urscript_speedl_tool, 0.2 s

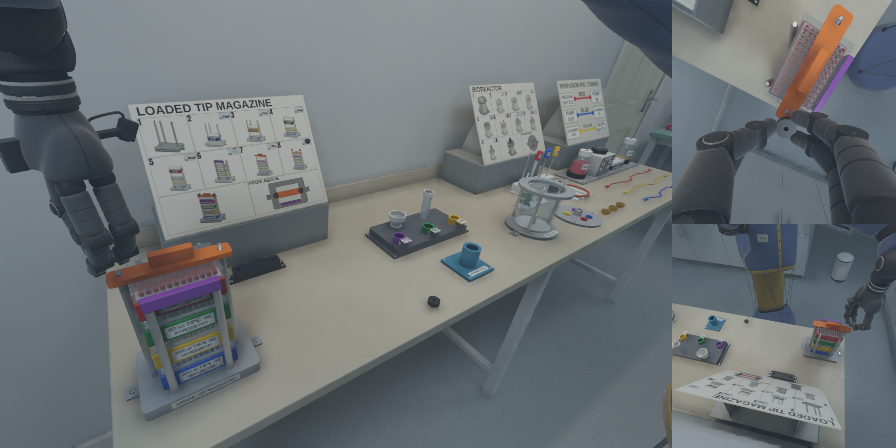R -294 258 351, -1 100 0, 83 1 -56, 16, tips 0 -20 176, 15 18 178, -15 19 178. Base. Camera 542, 2 50 86, 100 -4 0

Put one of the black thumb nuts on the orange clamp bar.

speedl(in_tool([0.019, 0.001, 0.020, 0.00, 0.00, 0.00]), a=5)
rq_move(253)
set_thumb([0.000, 0.000, 0.000])
set_index([0.000, 0.000, 0.000])
set_middle([0.000, 0.000, 0.000])
set_base([0.000, 0.000, 0.00])
